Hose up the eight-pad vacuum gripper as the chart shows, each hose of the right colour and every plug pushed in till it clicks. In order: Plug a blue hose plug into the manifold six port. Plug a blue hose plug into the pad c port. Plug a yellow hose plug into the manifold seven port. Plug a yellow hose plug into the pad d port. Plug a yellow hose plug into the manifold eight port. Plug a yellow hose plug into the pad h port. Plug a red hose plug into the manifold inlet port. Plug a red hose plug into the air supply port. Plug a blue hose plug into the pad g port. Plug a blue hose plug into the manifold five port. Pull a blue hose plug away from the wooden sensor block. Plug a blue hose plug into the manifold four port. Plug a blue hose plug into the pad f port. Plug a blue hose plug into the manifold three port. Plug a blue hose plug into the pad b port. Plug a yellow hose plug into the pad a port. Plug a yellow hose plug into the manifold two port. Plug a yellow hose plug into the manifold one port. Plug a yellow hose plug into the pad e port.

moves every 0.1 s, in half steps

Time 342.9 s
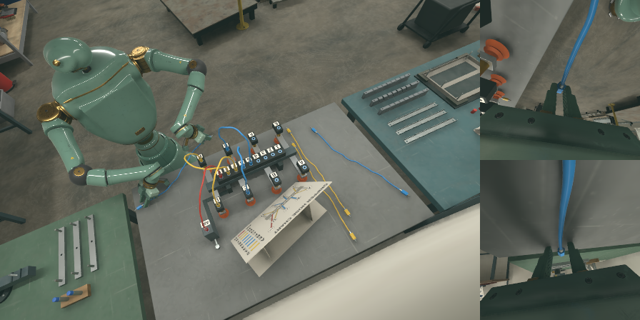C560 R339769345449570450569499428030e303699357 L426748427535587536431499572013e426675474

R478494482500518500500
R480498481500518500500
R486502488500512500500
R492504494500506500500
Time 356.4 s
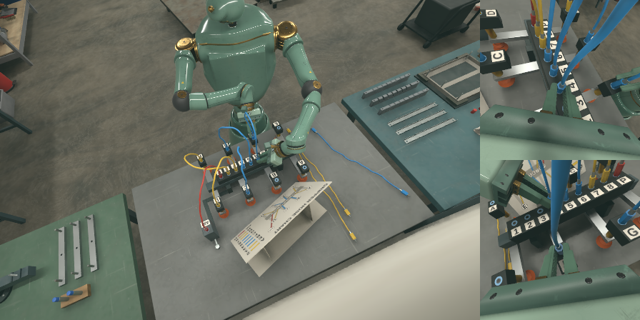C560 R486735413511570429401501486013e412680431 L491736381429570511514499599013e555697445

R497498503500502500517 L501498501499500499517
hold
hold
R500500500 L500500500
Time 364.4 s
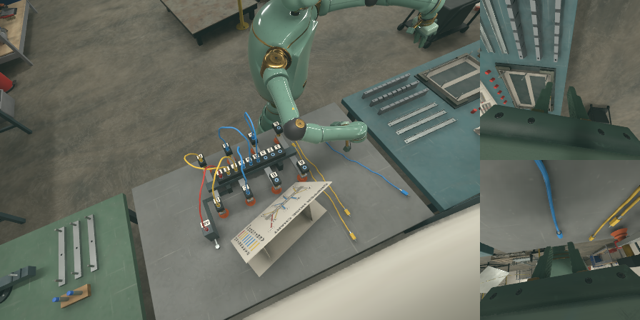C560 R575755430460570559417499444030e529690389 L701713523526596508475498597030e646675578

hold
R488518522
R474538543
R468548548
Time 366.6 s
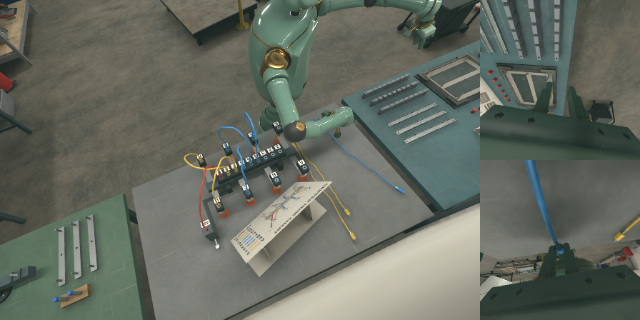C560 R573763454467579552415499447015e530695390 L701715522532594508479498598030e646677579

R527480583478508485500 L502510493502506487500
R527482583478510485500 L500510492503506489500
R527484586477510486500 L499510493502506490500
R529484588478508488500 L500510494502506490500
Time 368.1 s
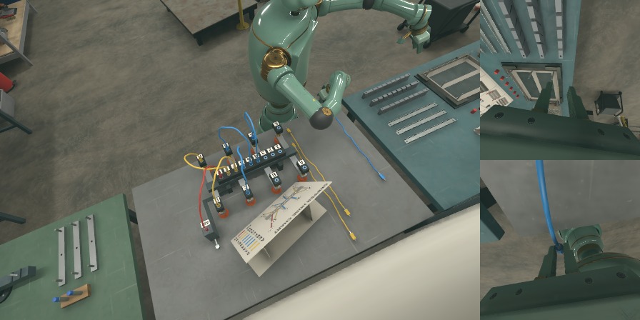C560 R582758481484593532411499455015e557692401 L701719520543590508485498599030e646681581

R501500501 B500501497
R501500501500498500500 B500501496
R501498501 B500501496
R501498501500498500500 B500501495
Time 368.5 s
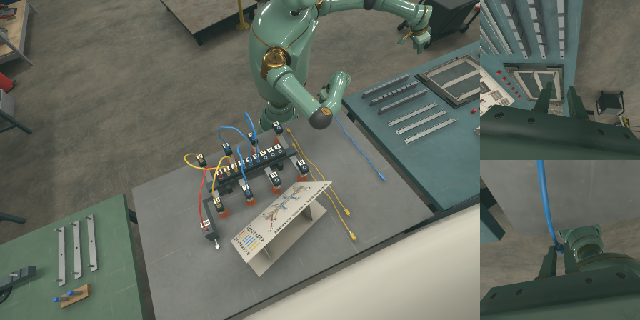C560 R583758481484593532410499456015e556692402 L702719518543590508486498599030e646681580

R503498503 B500501493
R503500503500496500500 B499502492
R503500503 B499502492
R501500504499496499500 B500502491
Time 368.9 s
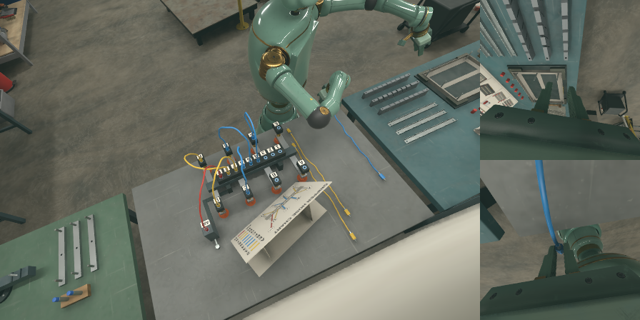C560 R582758481484593532410499456015e555692403 L701719515543590506489498599030e648681578

R503498503499496499500 B500502490
R506498503500496500500 B500502489
R506500503500496500500 B499503489
R505500506500494500500 B499503488
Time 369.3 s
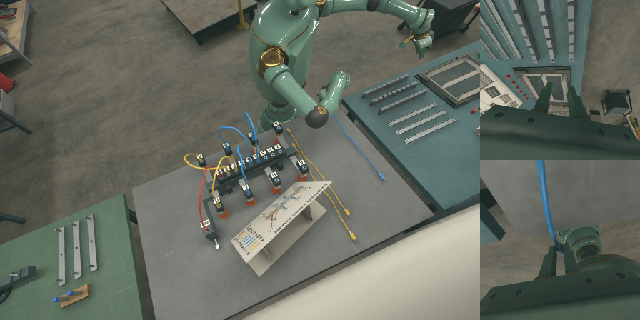C560 R582758481484594531410500456015e553691404 L701719510544590505492498600030e650681576

R504498507500494500500 B500503487
R506498503500494500500 B500503486
R508500503500494500500 B499503485
R507500507500494500500 B499504484
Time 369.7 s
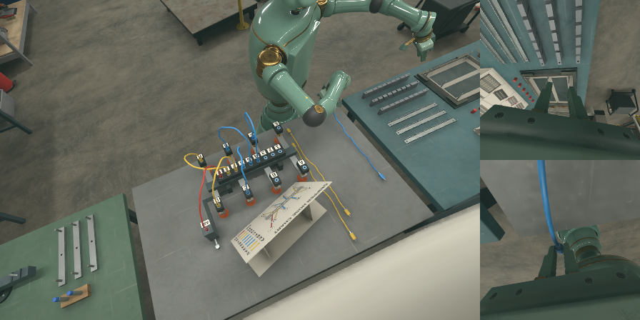C560 R582758481484593531411499455015e550692406 L701719503544590503497498600030e652681572

R505498506500494500500 B499504484
R508498506500494500500 B500504483
R508500506500494500500 B500504482
R508500506500492500500 B499504482
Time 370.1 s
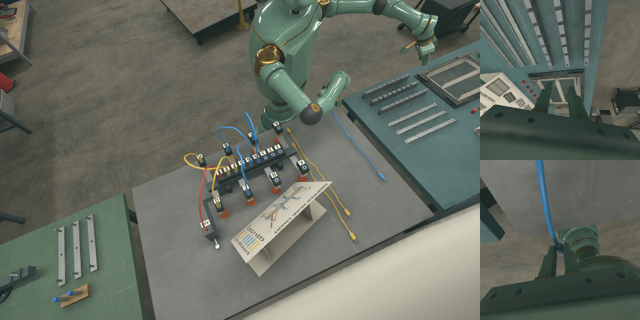C560 R583758481483593532410499456015e547692408 L700719496544590501502498600030e655681567

R508498506499492499500 B499504481
R507498507499492499500 B499505480
R508500506500492500500 B499505480
R510500507500492500500 B499505480
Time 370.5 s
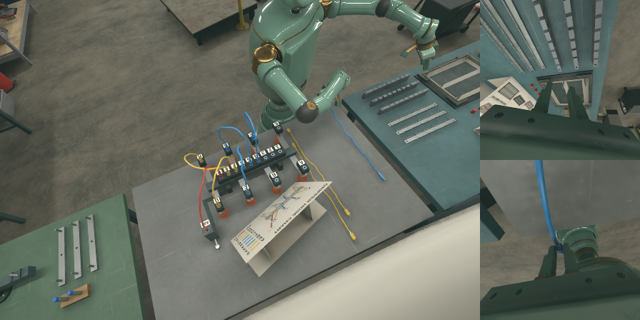C560 R582758481483594531411499455015e544692411 L699719488544590498508498600030e658681561

R510498507500492500500 B500505479
R510498507500492500500 B500505478
R510500507500492500500 B499505478
R510500507500490500500 B499505477
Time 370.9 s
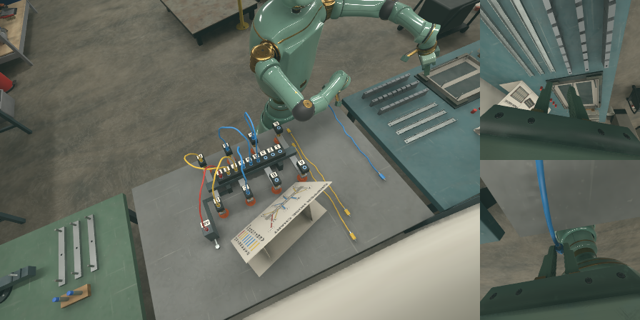C560 R582758481483593531410499455015e541692414 L697719478544590495514498599030e661681554

R510498507500490500500 B499505477
R511498509500490500500 B499505477
R511500509499492499500e512508510 B499506477
R510500507499492499500 B499506476
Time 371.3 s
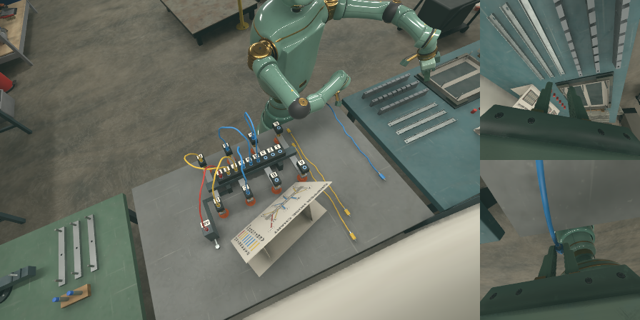C560 R583758481484594531410499455015e537692418 L694719469543590492521498598030e663681547

R511500509500490500500 B499505475
R510498507500490500500 B499505475
R510498507500490500500 B499506475
R511500509500490500500 B499506475
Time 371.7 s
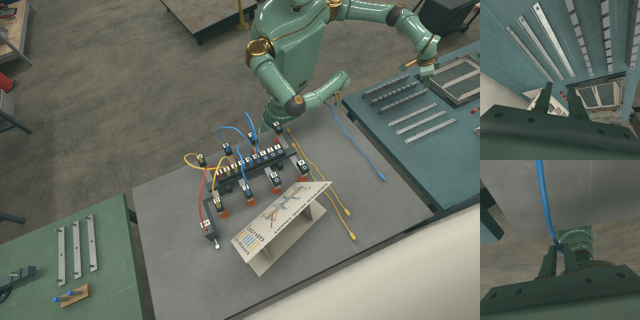C560 R582758481483593531410499456015e533693422 L690719459543590489529498596030e665681539

R512500510500490500500 B499506476
R511500509499490499500 B499506475
R511498509499490499500 B499506475
R511498509500490500500 B499506474
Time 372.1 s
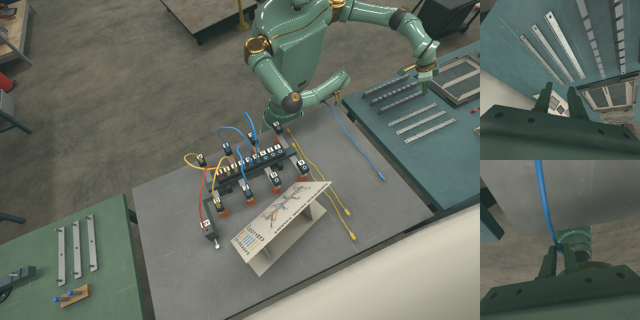C560 R582758481484594531411499455015e530693426 L685719449542590486536498593030e667681531

R511498509500490500500 B499506474
R511500509501490499500 B500506475
R512500508500490500500 B500506475
R512500508500490500500 B499506475
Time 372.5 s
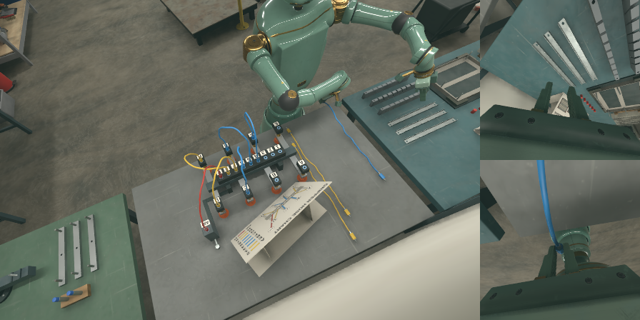C560 R583758481483593531411499455015e528693430 L680719439540590483543498590030e668681523

R511498509500490500500 B499505475
R509498510500490500500 B499505475
R510498507499490499500 B499506475
R511500509499490499500 B499506475
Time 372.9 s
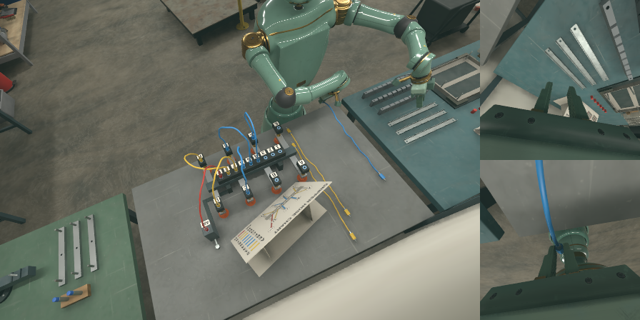C560 R582758481484594531411499455015e525693435 L673719431539590480550498587030e668681515

R514500509500490500500 B499506476
R511500509500490500500 B499506476
R510498507500492500500 B499505477
R510498507500492500500 B499505477
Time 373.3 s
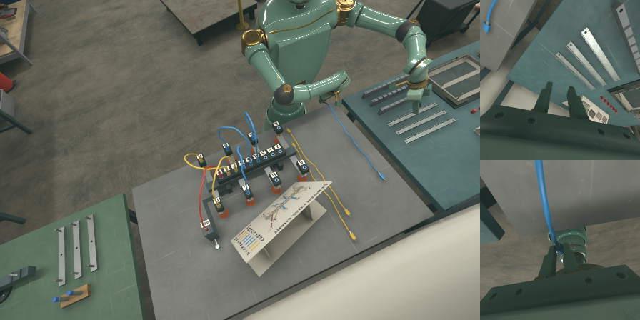C560 R582758481484593531410499455015e524693439 L667719423537590477556498583030e667681507

R510498507500490500500 B499505477
R511500509500490500500 B499505478
R511500509499492499500 B499505478
R510500507499492499500 B500505478
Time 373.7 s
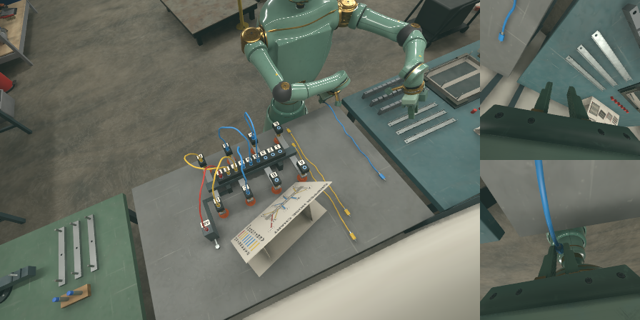C560 R582758481484594531411499455015e522693444 L660719416536590474561498579030e666681499

R508498509500492500500 B500505479
R508498506500492500500 B499505480
R508500506500492500500 B499505480
R508500509500492500500 B499504481
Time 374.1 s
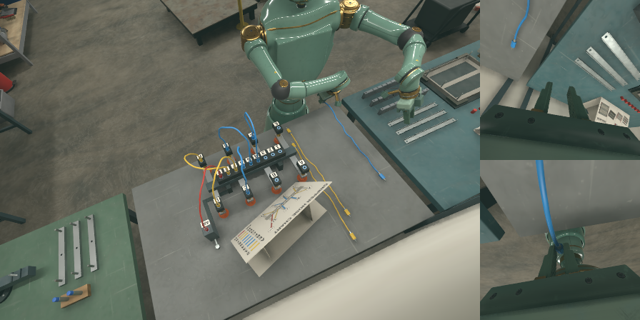C560 R582758481484594531411499455015e521693447 L655719410534590472566498575030e665681493

R510500507500494500500 B499504482
R508498506500494500500 B499504482
R508498506500492500500 B500504483
R507498505499492499500 B500504483
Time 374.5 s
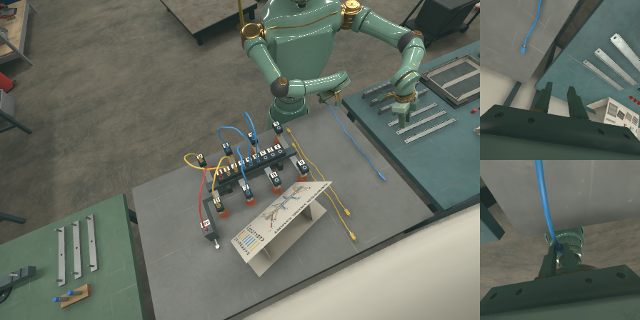C560 R582758481484593532411499455015e520693451 L649719405533590471570498572030e664681487

R507500505500494500500 B499504484
R507500507500494500500 B499504485
R507498507500494500500 B500503486
R505498506500496500500 B500503486
